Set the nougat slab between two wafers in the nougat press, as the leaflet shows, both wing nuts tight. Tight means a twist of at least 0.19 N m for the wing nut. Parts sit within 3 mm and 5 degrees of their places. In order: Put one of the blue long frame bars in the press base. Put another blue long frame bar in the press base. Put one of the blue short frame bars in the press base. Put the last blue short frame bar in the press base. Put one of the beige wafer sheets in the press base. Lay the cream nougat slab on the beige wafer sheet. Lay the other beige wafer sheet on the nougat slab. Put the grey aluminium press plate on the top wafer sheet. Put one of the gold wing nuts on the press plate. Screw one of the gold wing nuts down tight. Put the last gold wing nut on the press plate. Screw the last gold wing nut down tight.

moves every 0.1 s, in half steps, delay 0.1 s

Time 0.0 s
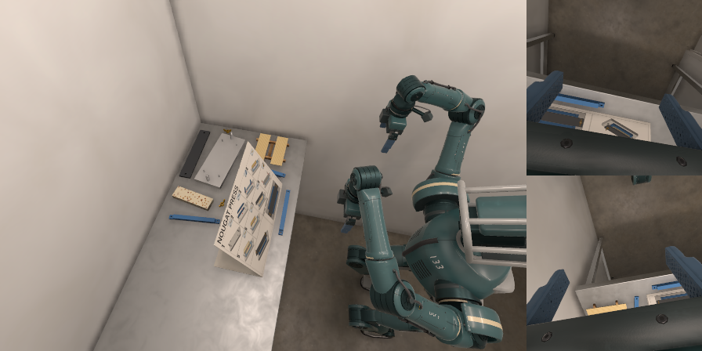C556 R608689416500600500481500402110e674666429 L567706349500600500481500402110e581685284

hold
B503500500
B512498500
B524497500
B537495500
B548494500
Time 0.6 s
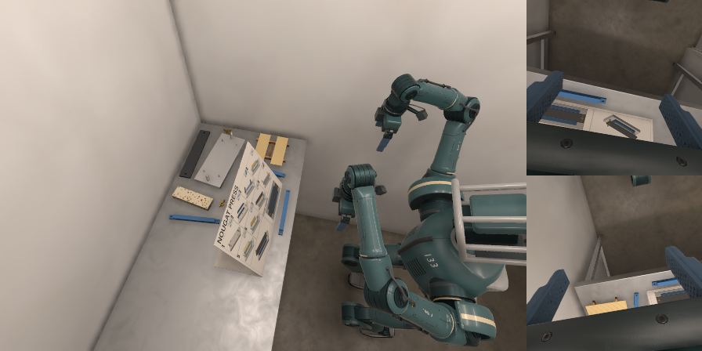C556 R600689419500600500481500402110e666666432 L559706352500600500481500402110e573685286

B557492500
B563491499
B566491499
B567491500
B566491500
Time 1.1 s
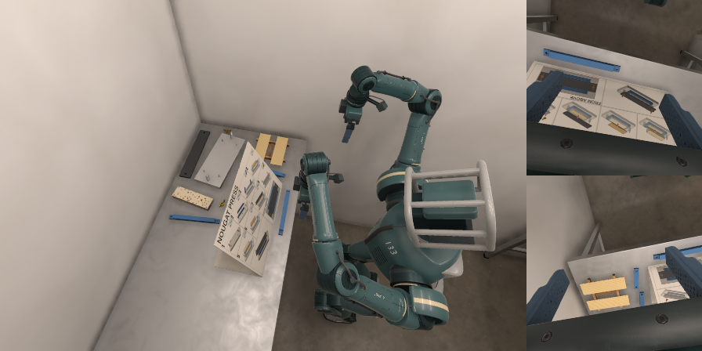C556 R569689429500600500481500402110e635666443 L528706363500600500481500402110e542685297

B563491500
B557492500
B549494500
B539495500
B528496500
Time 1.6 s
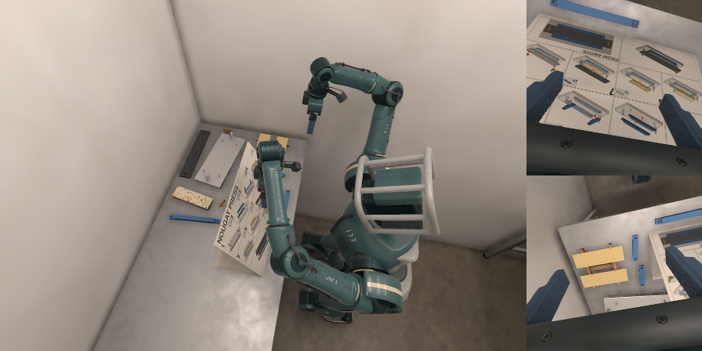C556 R542689438500600500481500402110e608666452 L501706372500600500481500402110e515685306

B516498500
hold
hold
hold
hold
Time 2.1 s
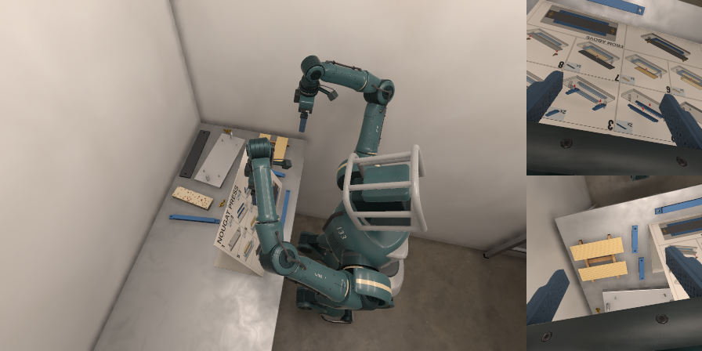C556 R539689439500600500481500402110e605666453 L497706373500600500481500402110e511685307

hold
hold
hold
R500498500 L500498500
R500492500e500492500 L500492500e500492500
R500482500e500482500 L500482500e500482500
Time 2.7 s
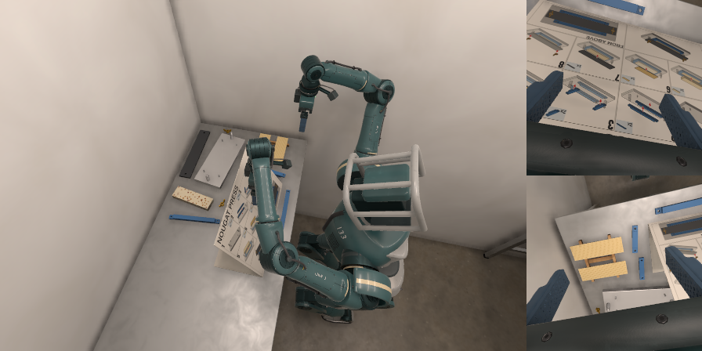C556 R538688440500600500481500402110e604666453 L497706373500600500481500402110e511685307

R500472500e500472500 L500472500e500472500
R500464500e500464500 L500464500e500464500
R500456500e499458498 L500456500e501458502
R500448500e497454497 L500448500e503452503
R500450500e497454497 L500448500e503452503
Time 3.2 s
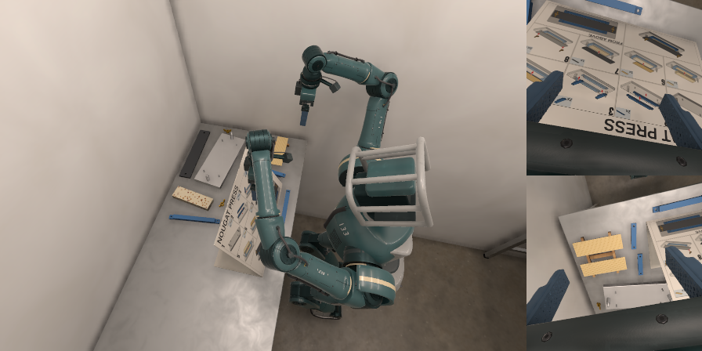C556 R538678440500600500481500402110e604656452 L497695373500600500481500402110e512675308

R500456500e500456500 L500454500e500456500
R500456500e500456500 L500456500e500456500
R500454500e500456500 L500456500e500456500
R500458500e500456500 L500458500e500458500
R500458500e500458500 L500458500e500458500
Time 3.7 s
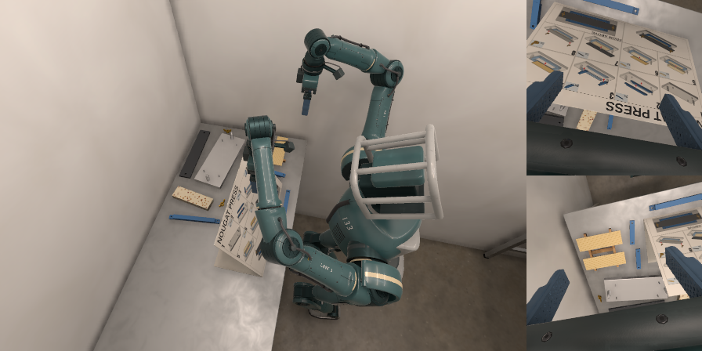C556 R538665440500600500481500402110e604645452 L497682373500600500481500402110e512663308

R500458500e500458500 L500460500e500458500
R500460500e500458500 L500460500e500458500
R500458500e500458500 L500458500e500458500
R500458500e500458500 L500458500e500458500
R500458500e501458502 L500460500e500458500
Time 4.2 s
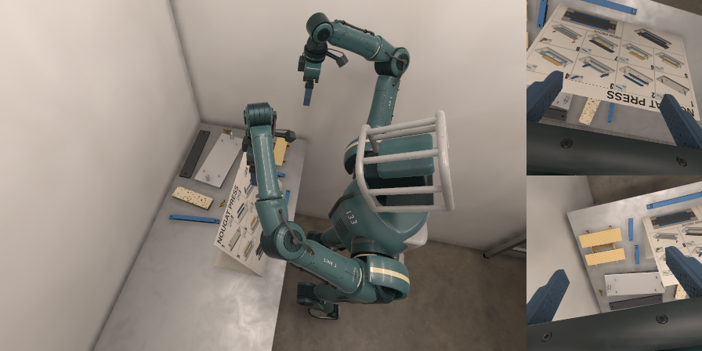C556 R538655440500600500481500402110e604634452 L497673373500600500481500402110e512652308

R500458500e500458500 L500458500e500458500
R500460500e500458500 L500460500e500460500
R500458500e500458500 L500458500e500458500
R500458500e500458500 L500458500e500458500
R500460500e501458502 L500460500e500458500
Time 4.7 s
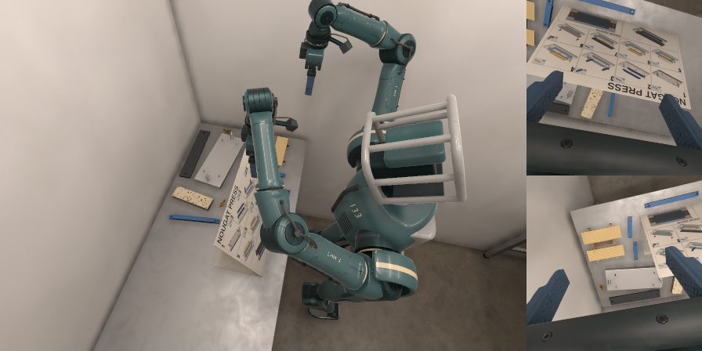C556 R538644440500600500481500402110e604623452 L497662373500600500481500402110e512641308

R500460500e500458500 L500458500e500458500
R500458500e500458500 L500456500e500458500
R500458500e500458500 L500458500e500458500
R500460500e500458500 L500460500e500460500
R500458500e500458500 L500460500e500458500
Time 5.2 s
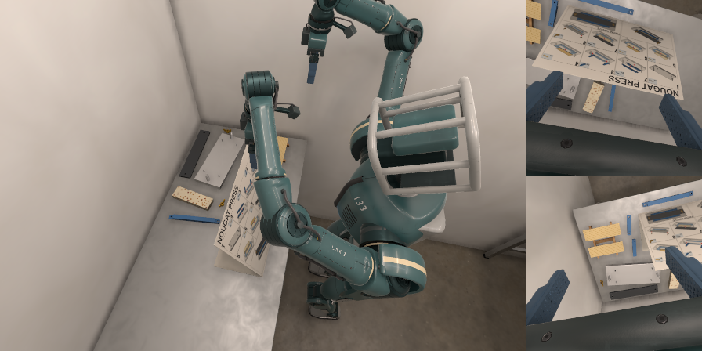C556 R538633440500600500481500402110e604612452 L497651373500600500481500402110e512631308

R500460500e501458502 L500460500e497460499
R500468500e502460506 L500468500e494462495
R500480500e504472505 L500478500e494472495
R500490500
hold
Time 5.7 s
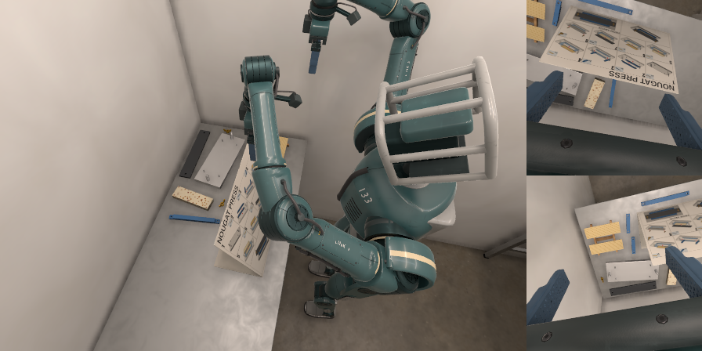C556 R538627440500600500481500402110e605604453 L497644373500600500481500402110e511623307

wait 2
R500498500
L500498500
B499500503
B499500509
B500500519
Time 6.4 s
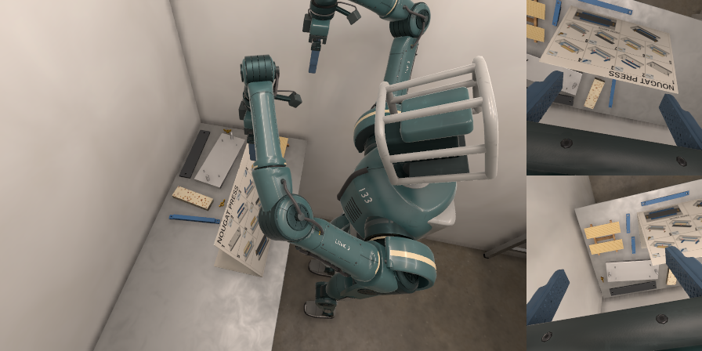C556 R538626439500600500482500402110e604604453 L497644372500600500482500402110e512623306

B501500529
B500500539
B500500548
B500500557
B500500564
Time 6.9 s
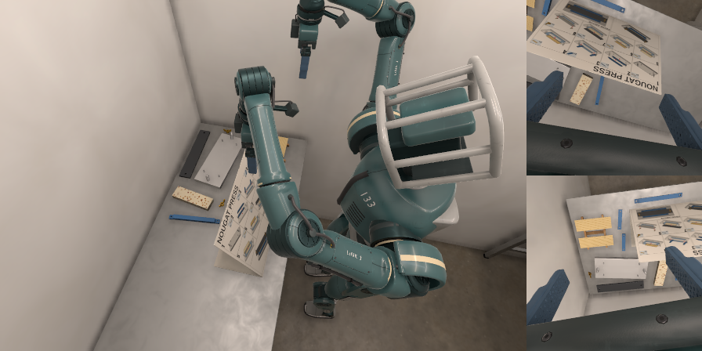C556 R526626431500600500495500400110e588604452 L495644359500600500494500400110e518623294

B500500570
B500500575
B500500578
B500500582
B500500585
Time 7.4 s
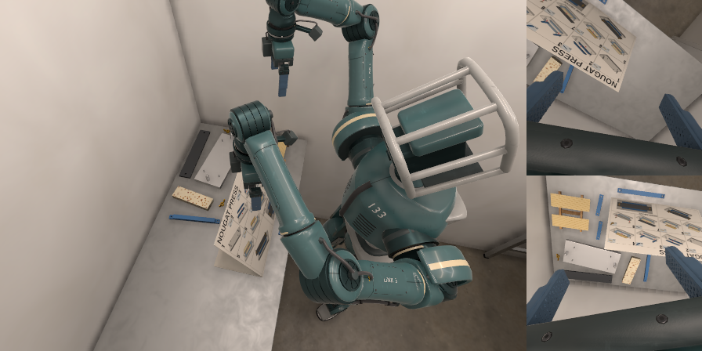C556 R507626409500600500521500402110e559604446 L495644332500600500521500402110e536623275

B500500586
B500500584
B500500582
B500500579
B500500576
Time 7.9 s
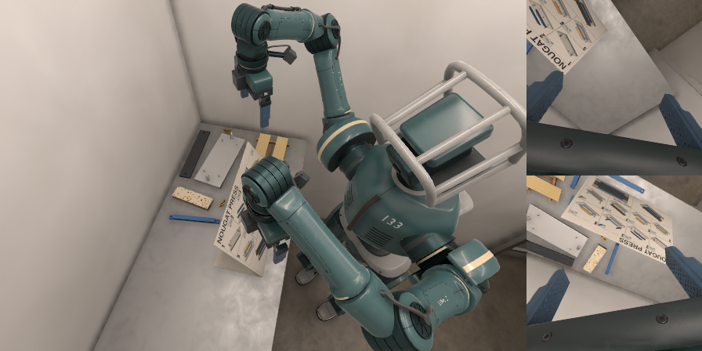C556 R492626379500600500549500413110e532604430 L504644301500600500549500413110e560623259

B500500570
B500500564
B500500557
B500500549
B500500540
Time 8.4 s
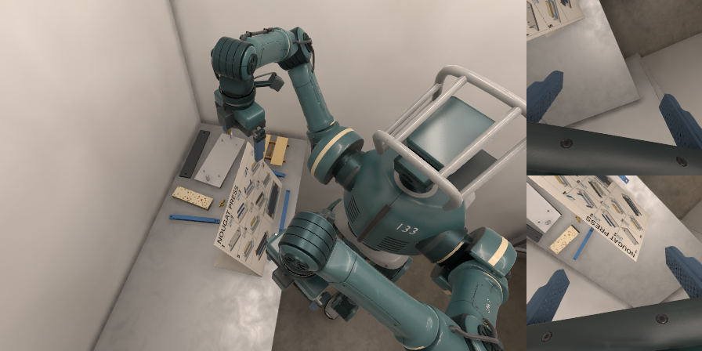C556 R488626353500600500568500427110e515604413 L517644280500600500568501427110e580623253

B500500531
B500500521
B500500511
B498502503
B494508500
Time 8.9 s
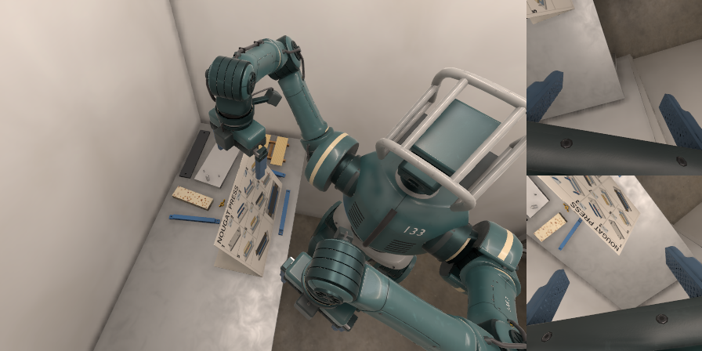C556 R487626343500600500574500433110e511604407 L523644274500600500574500433110e587623252

B489516499
B484524500
B480529500
B477532501
B476533501
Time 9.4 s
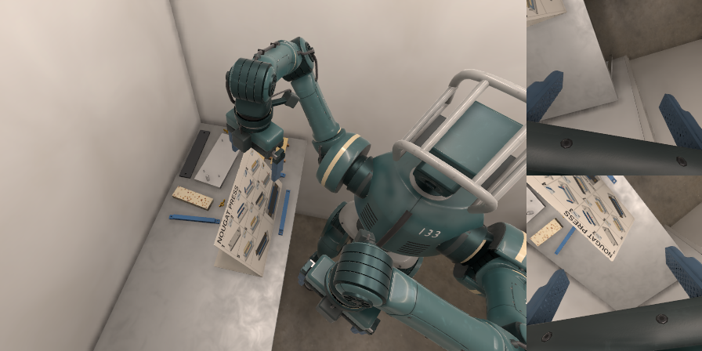C556 R500626342500600500574500433110e525604405 L536644272500600500574500433110e601623250

B477533500
B479529500
B483524500
B488516500
B494509500
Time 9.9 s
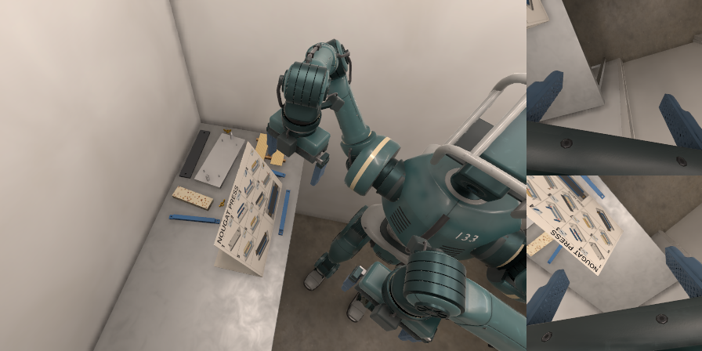C556 R519626340500600500574500433110e542604403 L555644270499600500574501433110e618623248

hold
hold
hold
hold
hold
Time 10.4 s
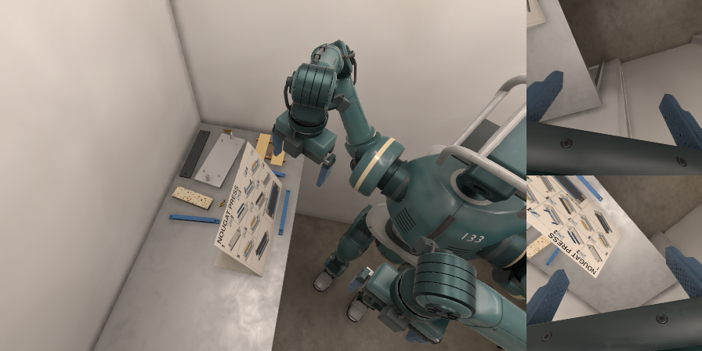C556 R520626340500600500574500433110e543604403 L555644270500600500574500433110e619623248

hold
hold
R499502501500500500460
R496512510500498500460
R494524522500496500460
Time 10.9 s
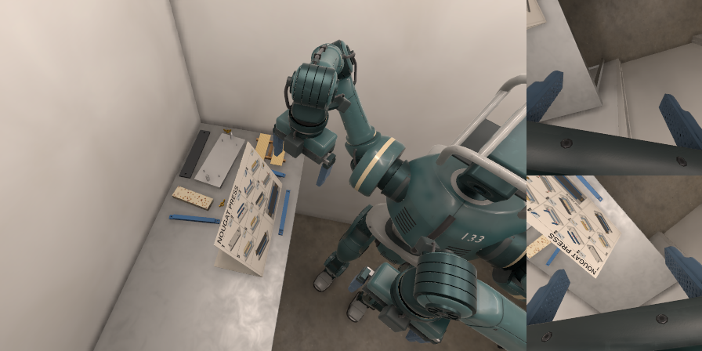C556 R520628341500600500575500434095e543605404 L556644270500600500574500433110e619623248

R489540533500492500460
R487552542500490500460
R489562549500488500463e484552555
R489566552500488500500e498550557
R490568553500488500500e510544555
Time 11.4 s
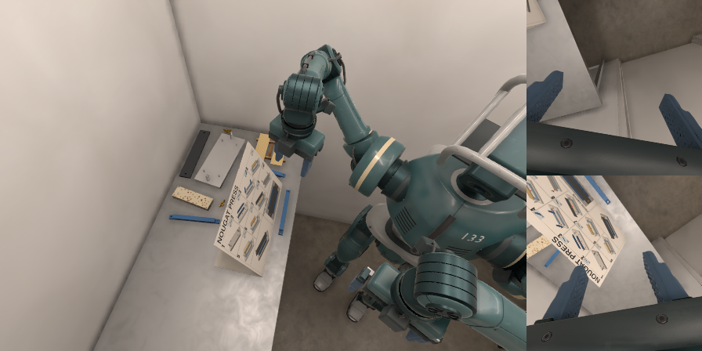C556 R516643353500600500581500441050e539616417 L556644270500600500574500433110e619623248

R490568553500488500500e517542553
R490570553500486500500e522542551
R493570553501486501500e527538548
R495572551501488501500e535532545
R496572547500488500500e543520538
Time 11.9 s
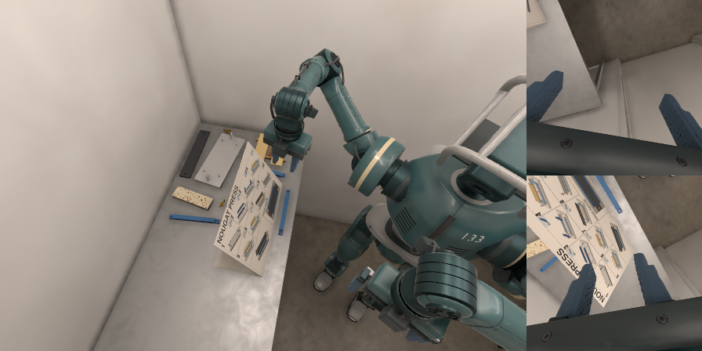C556 R514659365500600500587500450045e545627430 L556644270500600500574500433110e619623248

R497574548501488499500e549518535
R502576549501486499500
R504576549501486501500
R504574546501488501500
R508576545501488501500
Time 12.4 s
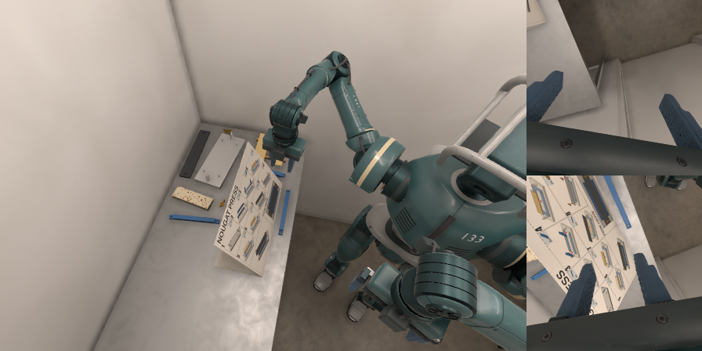C556 R515681378500600500592500462045e556635439 L556644270500600500574500433110e619623248

R514580542500488500500
R512580540500488500500
R511576539500488500500
R511574539501488499500e535518512
R512578538501488501500
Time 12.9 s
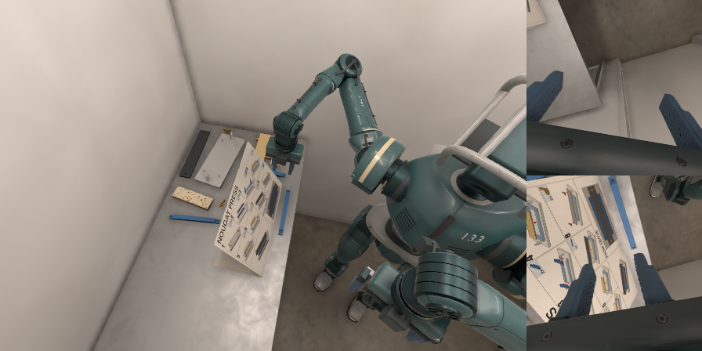C556 R517700388500600500596499471045e567640444 L556644270500600500574500433110e619623248

R511580539501488501500
R510580541500488500500
R512580540500488500500
R514580539500488500500
R515580535501488501500e503496500
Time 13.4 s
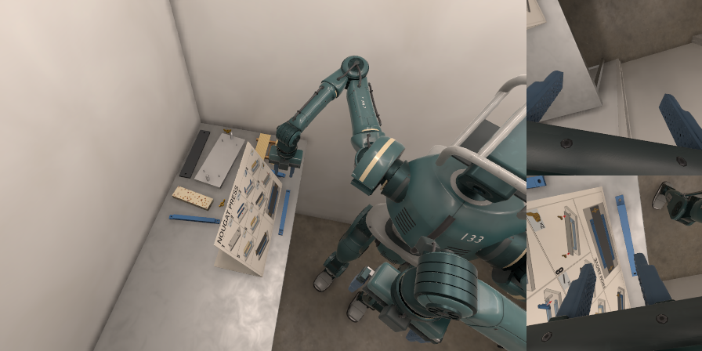C556 R520721398500600499598500482045e573642445 L556644270500600500574500433110e619623248

R513580533501488501500
R512572529500490500500
R510560525500492500500
R508542518500494500500
R508526509
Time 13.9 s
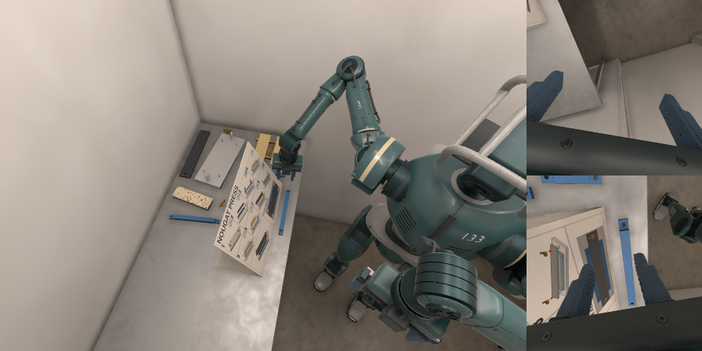C556 R523738405500600499600500491045e571642446 L556644270500600500574500433110e619623248

R503512505500498500500
R500504503
hold
hold
R501508493501502501491
R502516486501506501500
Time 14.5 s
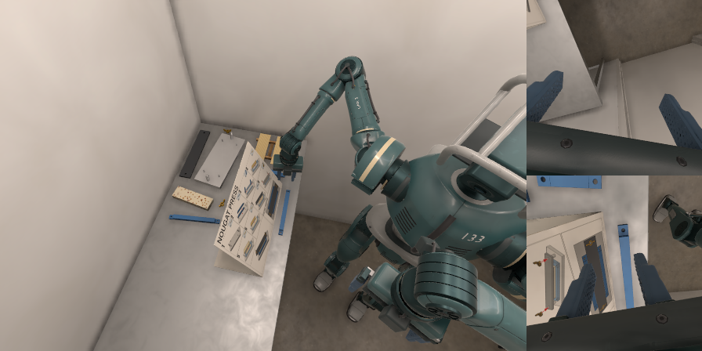C556 R523740405500600500600500491045e571643446 L556644270500600500574500433110e619623248

R503526479501508499500
R503534473501510499500e465526501
R504542471500510500500
R505546473500510500500
R503550479500508500500
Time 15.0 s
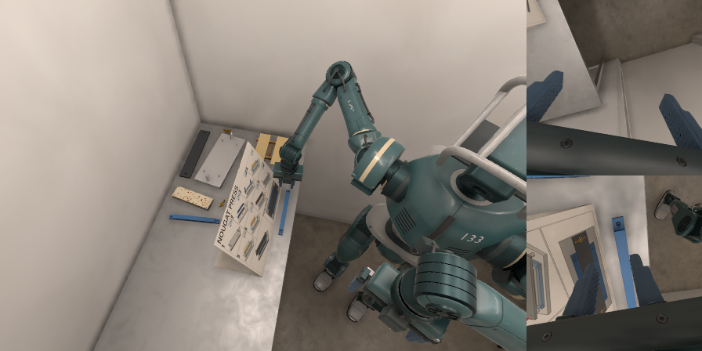C556 R525750399500600501598500483036e561648445 L556644270500600500574500433110e619623248

R500556482500506500500
R498558487
R499556492e455532490
R500548497
R499540499
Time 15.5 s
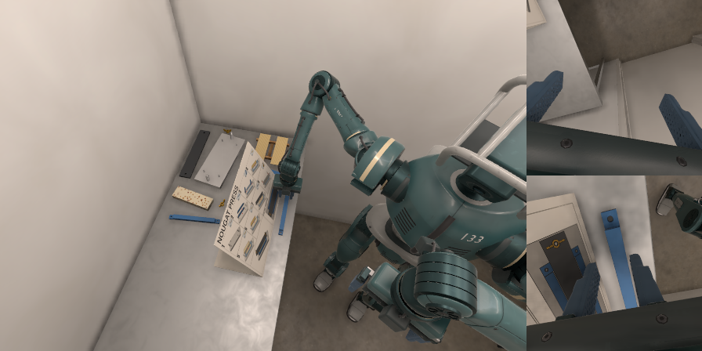C556 R524763396500600501598500480036e549656442 L556644270500600500574500433110e619622248

R500530500
R500518500
R501508501
hold
R499504501
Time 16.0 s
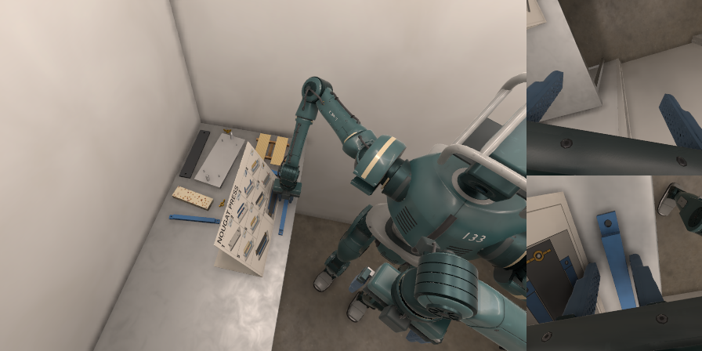C556 R525768396500600501598500480035e546657441 L556644270500600500574500433110e619622248

hold
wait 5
R503502500501500499495
R506500500500500497491
R506500500
R504500501
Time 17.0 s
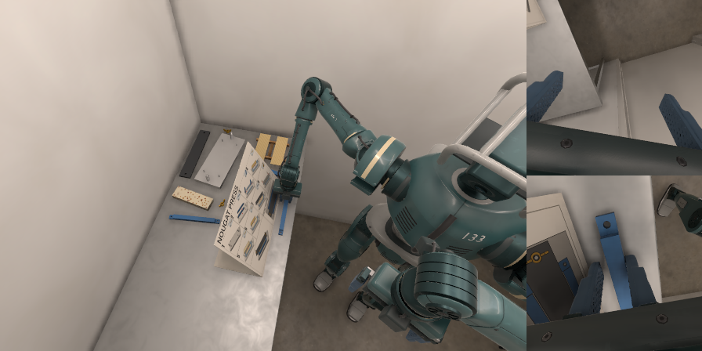C556 R525768396501600501598499480026e545657441 L556644270500600500574500433110e619622248

hold
hold
R500500500500500500474
hold
hold
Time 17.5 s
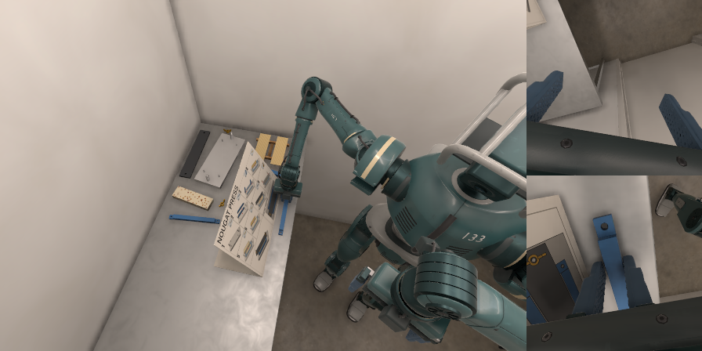C556 R526768396501600500598499480018e545657441 L556644270500600500574500433110e619622248

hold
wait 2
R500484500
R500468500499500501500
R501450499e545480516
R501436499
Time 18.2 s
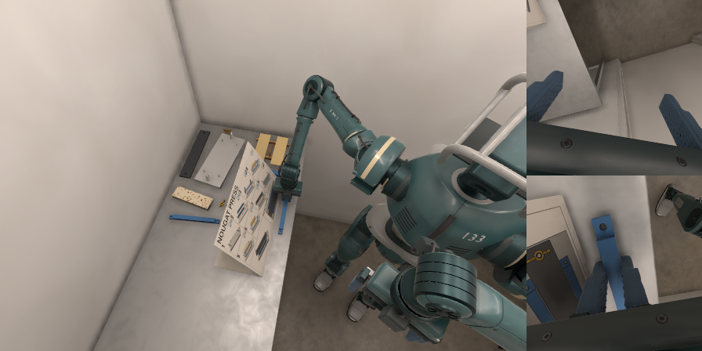C556 R526764396501600500598499480017e550655443 L556644270500600500574500433110e619623248

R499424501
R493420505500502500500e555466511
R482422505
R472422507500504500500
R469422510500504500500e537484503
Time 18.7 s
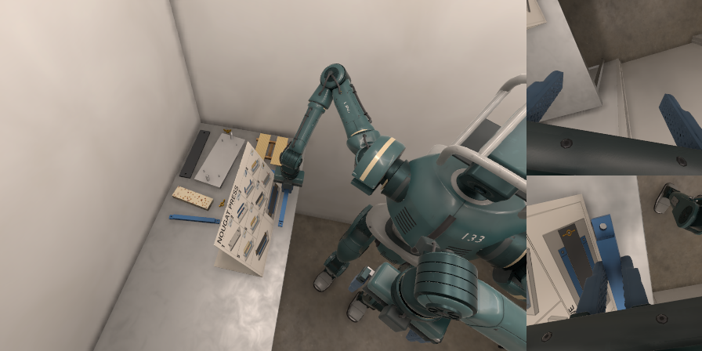C556 R522742397500600500598500479017e563647445 L556644270500600500574500433110e619623248

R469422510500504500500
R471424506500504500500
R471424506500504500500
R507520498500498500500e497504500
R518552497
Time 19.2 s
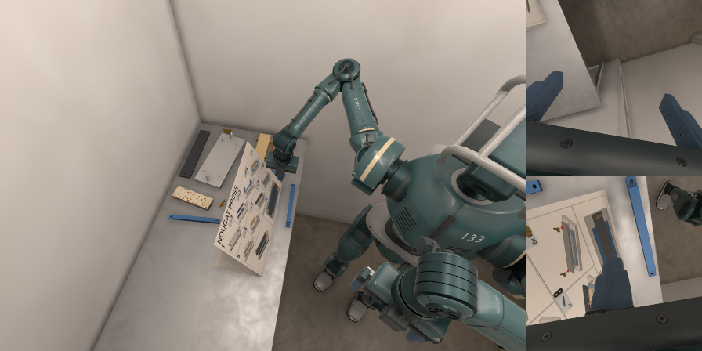C556 R516725398500600500597501476000e568644446 L556644270500600500574500433110e619623248

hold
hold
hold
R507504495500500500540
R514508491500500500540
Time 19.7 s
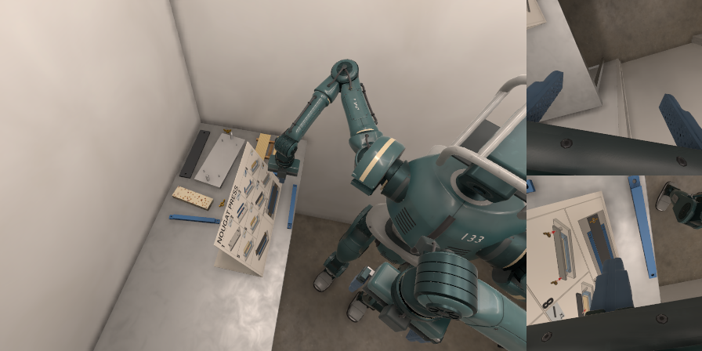C556 R519733398500600500597500478000e567645446 L556644270500600500574500433110e619623248

R520516486500498500540
R526520483500496500533
R529524480
R527526481500496500500
R526532483
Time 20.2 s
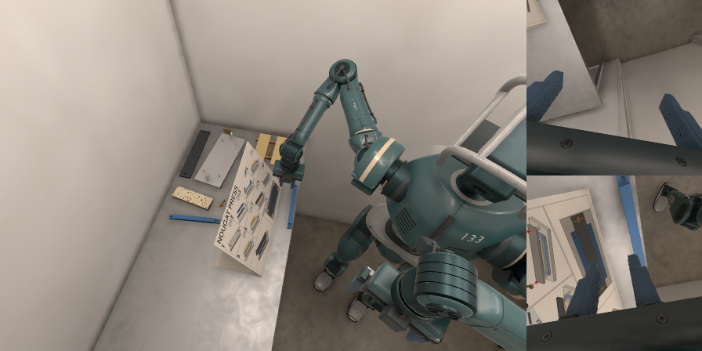C556 R525737394500600500598500479041e565645445 L556644270500600500574500433110e619623248

R526536486
R522538487500498500500e476516500
R516538488
R511536491500498500500
R508532494
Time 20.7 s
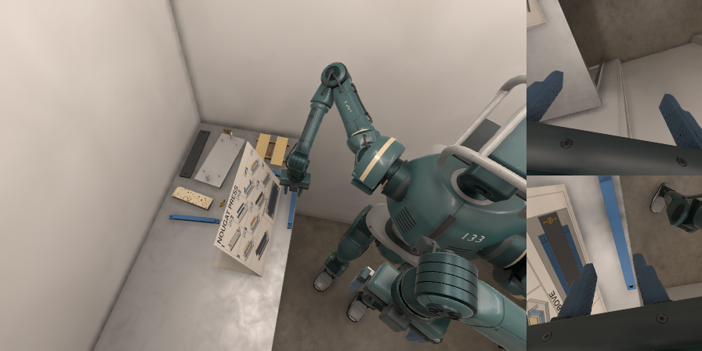C556 R531748390500600500598500482042e558649445 L556644270500600500574500433110e619623248

R505524497
R506516500
R503508500
hold
hold
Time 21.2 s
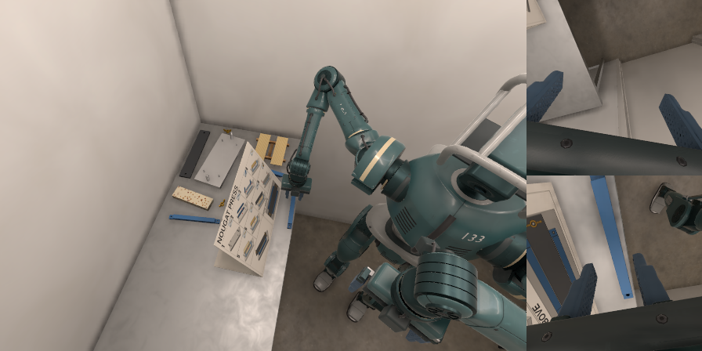C556 R532751390500600500598500482042e555650444 L556644270500600500574500433110e619623248

hold
R499508501
R499518501500500500503
R500530500e481518497
R501536499500500500495
R501542499
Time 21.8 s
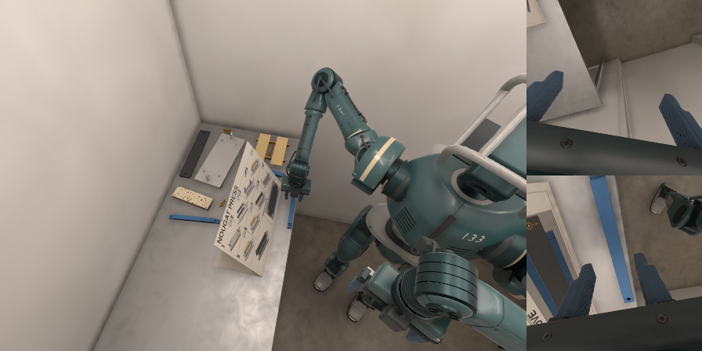C556 R532756390500600500598500482045e551653443 L556644270500600500574500433110e619623248

R503546497500500500493
R500542497
R500536497
R500526500
R500520500
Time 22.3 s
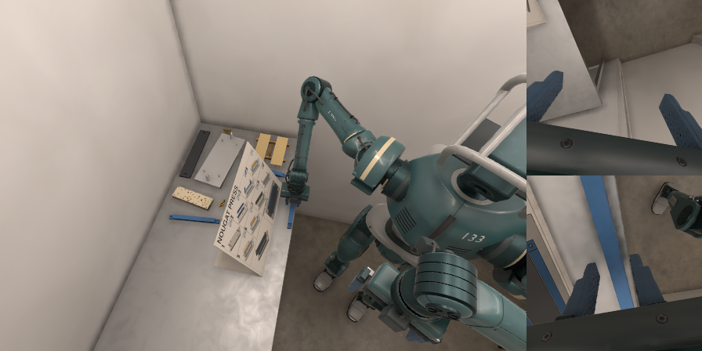C556 R532766389500600500598500482036e543658440 L556644270500600500574500433110e619623248

hold
R500504500500498500503
hold
R500500500500500500461
hold
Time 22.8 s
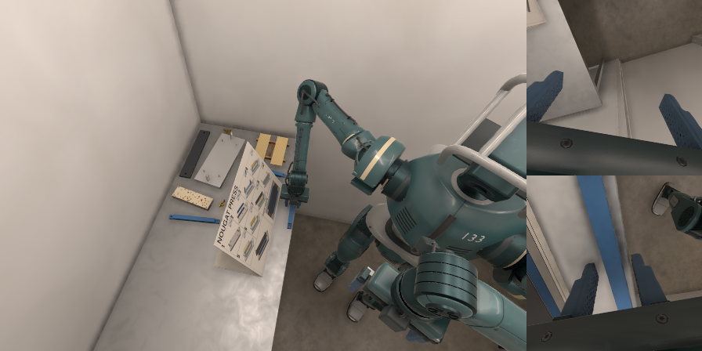C556 R532768389500600500599500483038e542658439 L556644270500600500574500433110e619623248

hold
hold
hold
hold
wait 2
R500496500
